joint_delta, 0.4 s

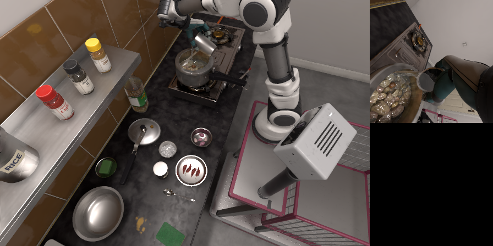R joints -8 22 -24 97 149 -87 -97, 696 -296 273, -48 8 -87, -18 -98 1, 54, tips 16 10 124, 21 78 125, 4 81 125, -12 79 121. Camera 455 464 869, 21 -47 -86, -93 -37 -3

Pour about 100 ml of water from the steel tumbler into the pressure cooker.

R487445498543489557560486t502546486i499472493m500483496r500493499
